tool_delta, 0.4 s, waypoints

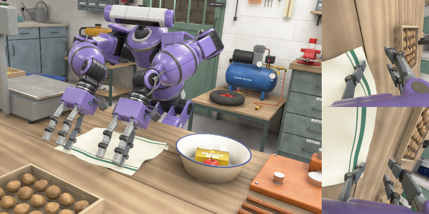R -273 419 876, -28 79 -55, -36 -61 -70, 65. L -97 419 789, -28 79 -55, -36 -62 -70, 64. Camera 1264, 2 31 95, 100 -7 0

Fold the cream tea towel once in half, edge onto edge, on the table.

R500420434555499501501 L501423437555500502500
